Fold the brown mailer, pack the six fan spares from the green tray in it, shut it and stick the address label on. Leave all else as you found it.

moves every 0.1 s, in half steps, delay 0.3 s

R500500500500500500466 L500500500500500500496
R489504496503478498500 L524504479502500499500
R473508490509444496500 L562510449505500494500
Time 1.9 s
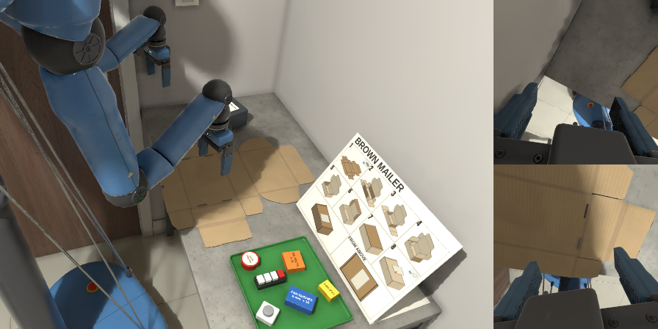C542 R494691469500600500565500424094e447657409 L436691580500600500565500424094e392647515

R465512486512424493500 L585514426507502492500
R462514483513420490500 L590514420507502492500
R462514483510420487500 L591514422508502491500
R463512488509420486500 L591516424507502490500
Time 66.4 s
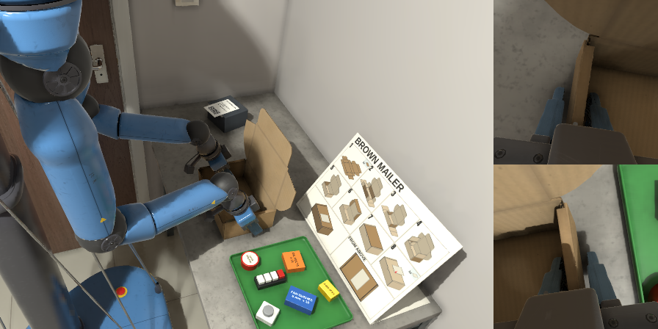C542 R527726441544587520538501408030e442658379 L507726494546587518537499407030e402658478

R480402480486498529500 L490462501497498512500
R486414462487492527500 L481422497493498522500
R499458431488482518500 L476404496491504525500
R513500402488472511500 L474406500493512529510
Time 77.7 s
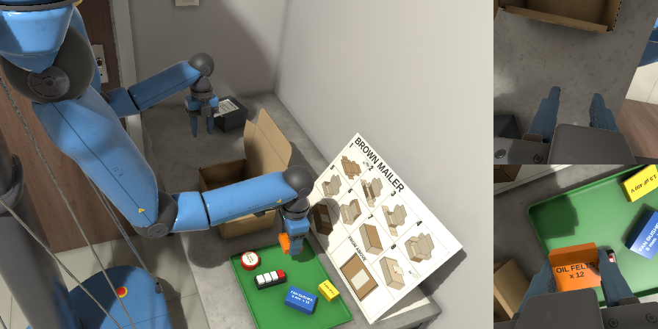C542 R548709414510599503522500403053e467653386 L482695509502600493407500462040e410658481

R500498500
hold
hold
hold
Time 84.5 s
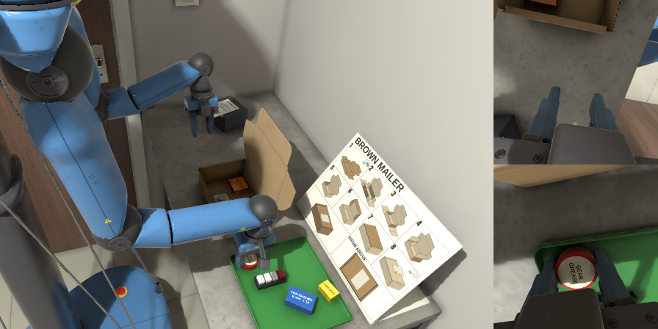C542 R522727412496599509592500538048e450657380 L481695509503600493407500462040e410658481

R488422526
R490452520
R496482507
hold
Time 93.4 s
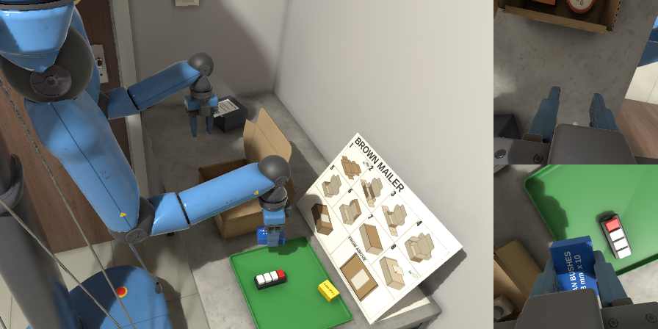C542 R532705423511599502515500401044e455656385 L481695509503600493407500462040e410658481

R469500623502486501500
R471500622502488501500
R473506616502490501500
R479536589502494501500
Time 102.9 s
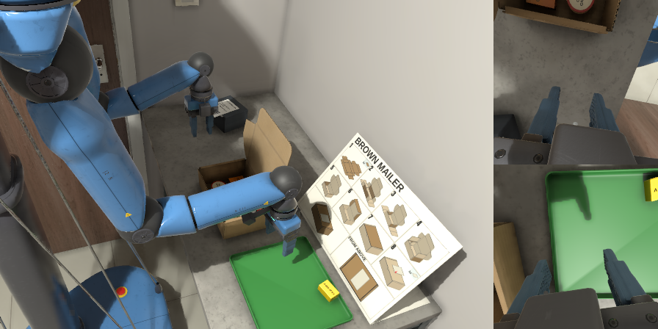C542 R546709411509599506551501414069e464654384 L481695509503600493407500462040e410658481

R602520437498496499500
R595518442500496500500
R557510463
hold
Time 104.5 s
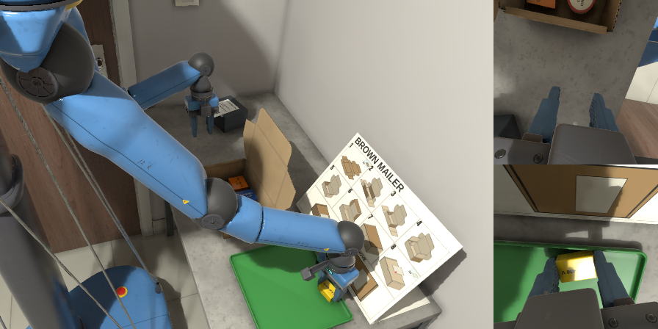C542 R575725392508599506557500418046e496638382 L482695509503600493407500462040e410658481

R496428502
R481416511500502500500
R468422520502506501500
R476452515
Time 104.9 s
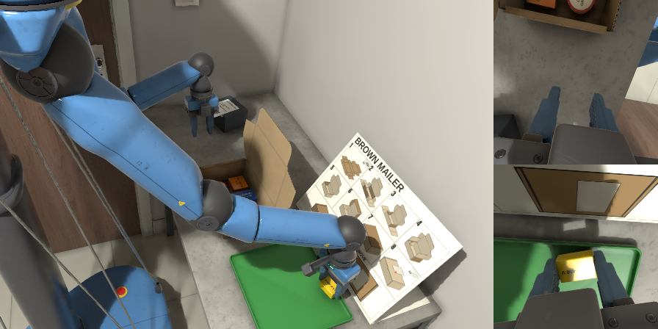C542 R575717392509599506557500418046e492641382 L482695509502600493407500462040e410658481

R491484506
hold
hold
hold
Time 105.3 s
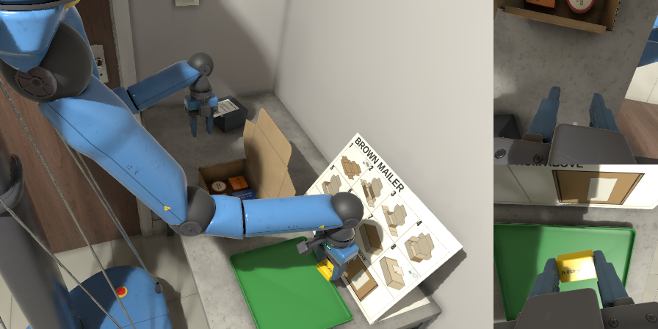C542 R570706395509599506555500416046e486645382 L481695509503600493407500462040e410658481

hold
R450494525498504499500
R404490553498508499500
R387490561500508500500
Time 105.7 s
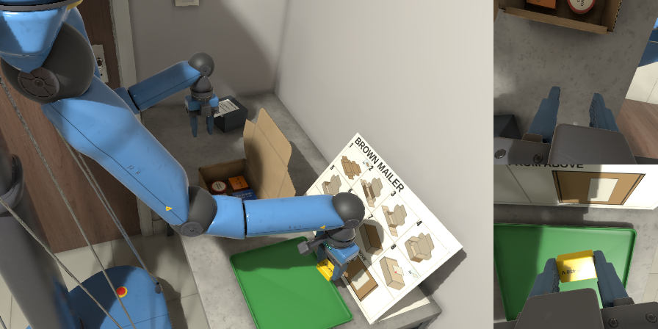C542 R571706395509599506555501416046e486645382 L482695509502600493407500462040e410658481

R388490563502508501500
R393490569502510501500
R404492576502512501500
R416492589501512503500
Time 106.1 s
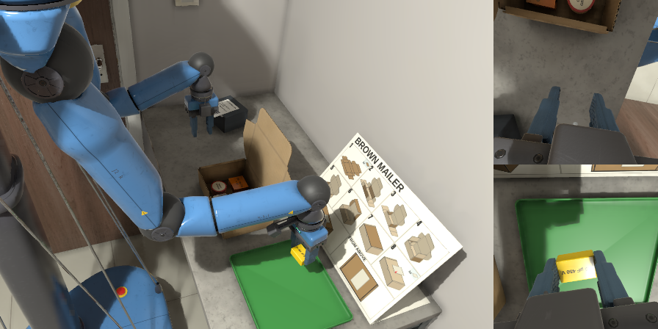C542 R548704408510599505550500413046e466654384 L481695509503600493407500462040e410658481

R428492601499512502500
R425494602500508500500
R418498594502506501500
R412502588502506501500
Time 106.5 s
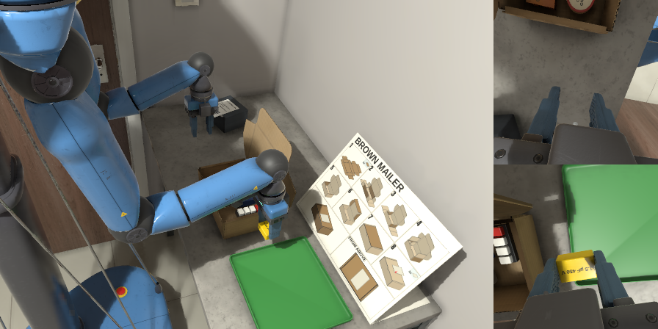C542 R530702427510599504541499409046e455656386 L482695509502600493407500462040e410658481

R415508581502504501500
R434538558502502501500
R460570536
R482590517
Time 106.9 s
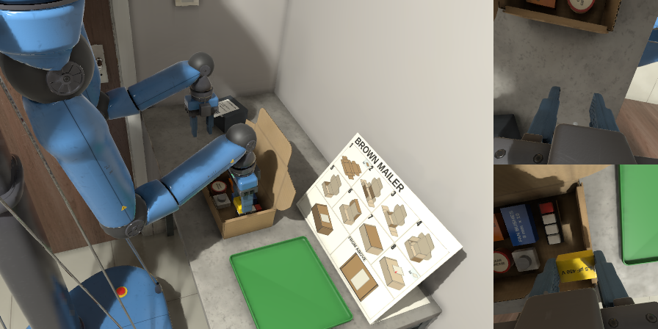C542 R511703446510599503538499407046e450657388 L481695509502600493407500462040e410658481

R494592506
R498566499
R498534499
R498512499
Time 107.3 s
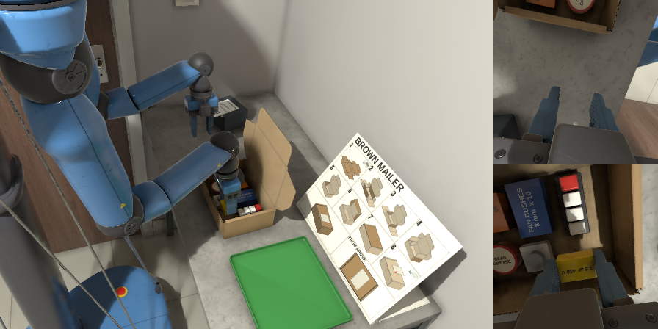C542 R506721451510599504537500407046e449657388 L482695509503600493407500462040e410658481

hold
hold
hold
R500500500500500500515
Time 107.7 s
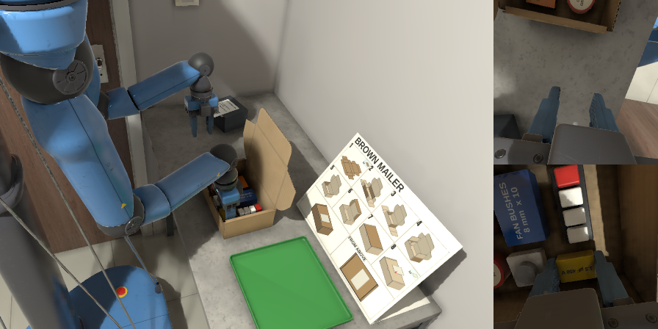C542 R506725451510599504537500407046e449657388 L481695509503600493407500462040e410658481

R500500500500500500509
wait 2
R500490500
R500448500
R501406498502506501509
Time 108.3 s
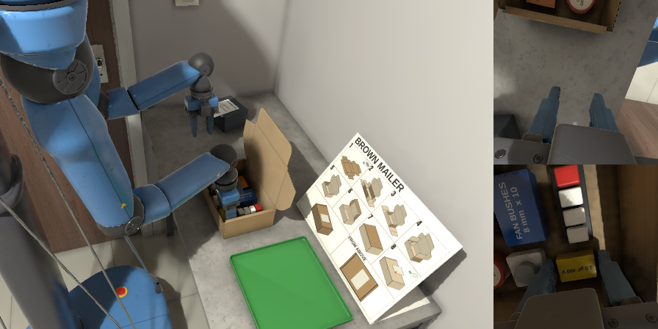C542 R506725451510599504537500407056e449657388 L482695509503600493407500462040e410658481

R511402490507530500500
R520420480512558500500
R529448473515578503500
R533472471519590503500
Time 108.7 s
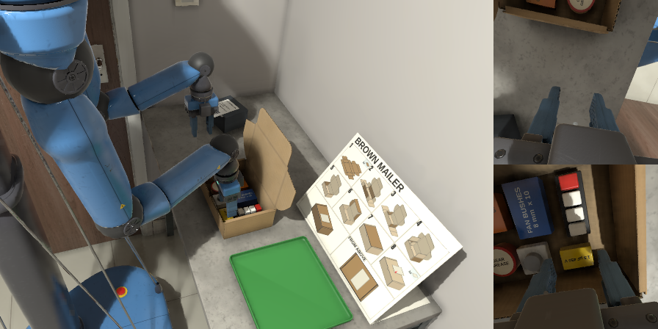C542 R507712451510599505533502405055e448657387 L482695509503600493407500462040e410658481

R534486470521594504500
R534490470522594507500
R534490470523592508500
R532490468525592509500 L502502494
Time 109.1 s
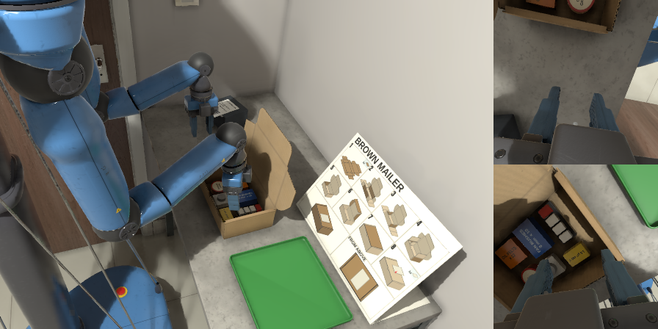C542 R513702445514598511472515405064e447657384 L482695509503600493407500462040e410658481

R532490468524592511500 L516514465
R535490468525590513500 L531526434
R543488466530588517500 L538534420
R555488466531580518500 L536538421501500498500
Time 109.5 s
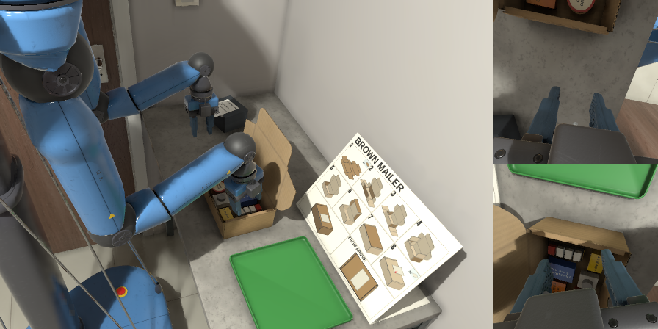C542 R520699438517597518416524451064e446658382 L482696507503600493407500462040e410658481

R579486470529546518500 L526546445
R600482474526504515500 L514552471
R613480480524466504500 L505542489
R614482490522442492500 L501528498
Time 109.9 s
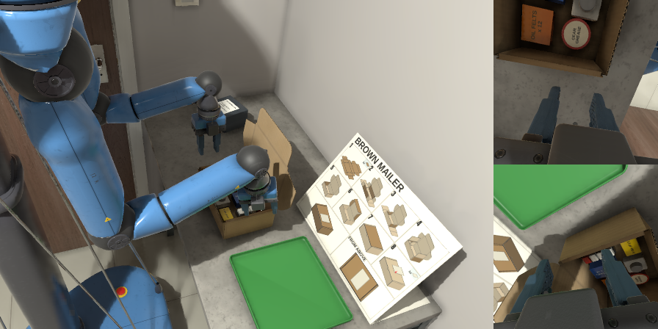C542 R531697431518594529402515513064e452657382 L490704491503600494407500463040e411658479

R596486510520434491500 L500514500
R574490526519436493500
R544492524512458496500
R517496511504484498500
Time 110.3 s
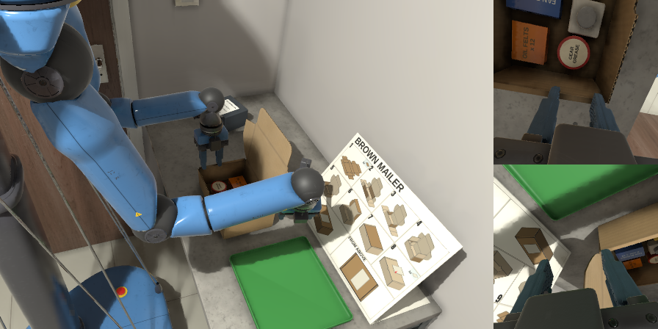C542 R556693427505587548402513487064e478649384 L491711489503600494407500462041e411657479

hold
hold
hold
hold
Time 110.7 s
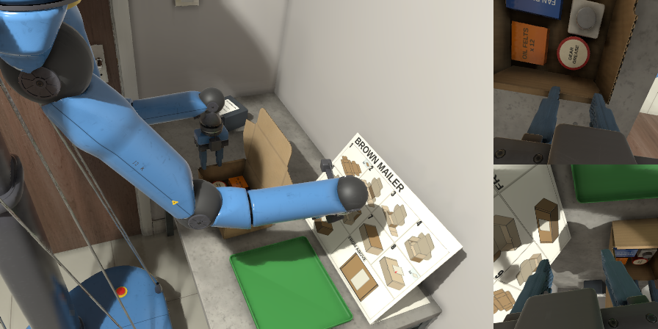C542 R564692431493583555409517463064e489643385 L491711488503600494407500462040e411658479

R503504502
R503504502
R503502502
hold
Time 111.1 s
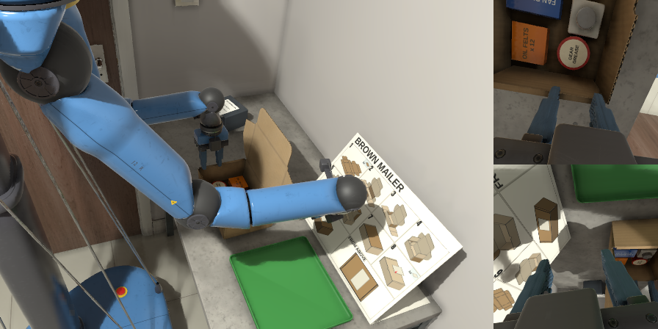C542 R563692431494583555408517464064e489643385 L491711488503600494407500462040e411658479

hold
R486510536
R468518565
R452514541504498505500
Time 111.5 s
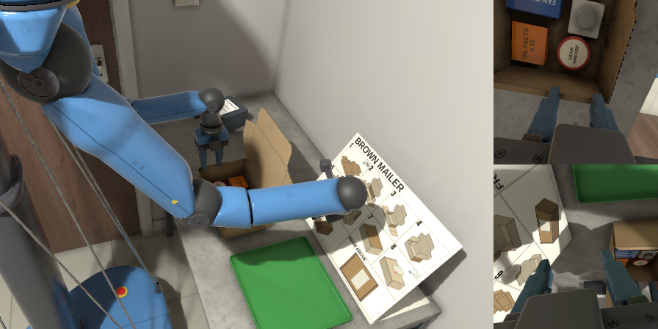C542 R564692431494583555408517464064e489643385 L491711488503600494407500462040e411658479

R442502505507498512500
R441488500514498516500
R443476511521498519500
R447470530523496520500
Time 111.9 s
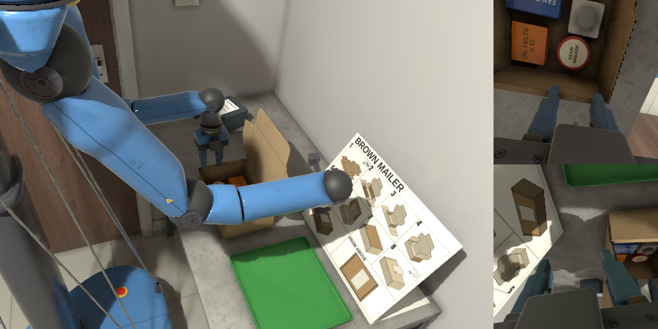C542 R554694439490582557408514463064e482646387 L491711489503600494407500462040e411658479

R455470545522496521500
R469476552521498523500
R478488552520500525460
R477498547515500529460
